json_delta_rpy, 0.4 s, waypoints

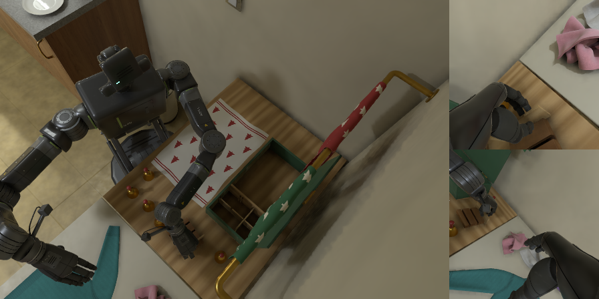R 520 -381 1062, 0 0 -100, 85 52 0, 96, tips 15 -12 123, 21 106 124, 4 106 125, -13 107 122, -28 104 102. L 633 -90 823, 0 0 -100, -100 -6 0, 16, tips 15 -32 125, 24 -62 126, 6 -62 125, -10 -40 66, -22 -39 60. Base. Camera 784 -97 2052, -32 28 -91, 54 84 7

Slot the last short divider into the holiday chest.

{"right": {"position": {"x": 0.0, "y": 0.1, "z": 0.0}, "rotation": {"roll": 0.1, "pitch": -0.1, "yaw": 0.0}, "thumb": {"thumb_x": -0.1, "thumb_y": 0.1, "thumb_z": 0.0}, "index": {"index_x": 0.0, "index_y": -0.1, "index_z": 0.0}, "middle": {"middle_x": 0.0, "middle_y": -0.1, "middle_z": 0.0}, "ring": {"ring_x": 0.0, "ring_y": -0.1, "ring_z": 0.0}, "little": {"little_x": 0.0, "little_y": -0.1, "little_z": 0.1}}, "left": {"position": {"x": -1.1, "y": -0.4, "z": -0.3}, "grip": 0.05, "thumb": {"thumb_x": 0.1, "thumb_y": -7.0, "thumb_z": -0.1}, "index": {"index_x": -0.2, "index_y": 7.9, "index_z": -0.2}, "middle": {"middle_x": 0.0, "middle_y": 5.6, "middle_z": 0.6}, "ring": {"ring_x": 0.0, "ring_y": 0.0, "ring_z": 0.2}, "little": {"little_x": 0.3, "little_y": 0.0, "little_z": -0.9}}}
